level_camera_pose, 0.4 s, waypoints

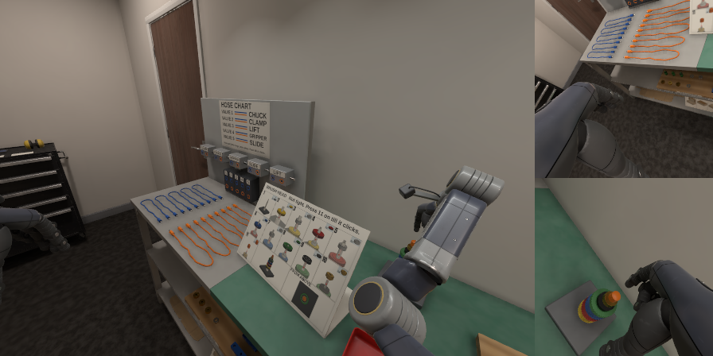R 432 380 505, 0 100 1, 35 -1 94, 59, tips 15 -3 125, 15 98 125, 6 44 74, -10 40 66, -21 40 59. L -376 263 268, 0 100 0, 9 0 -100, 96, tips 15 12 123, 21 -106 124, 4 -106 125, -13 -107 122, -28 -104 102. Base. Camera 594, 0 37 93, 100 0 0
R608595376500600501535499594059t500500500i500500500m500500500r500500500l500500500 L406566317500600500509500400096t500500500i500500500m500500500r500500500l500500500 B500500500

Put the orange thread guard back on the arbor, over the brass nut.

R600583358499600500536500593062t500498500i500501500r500500499
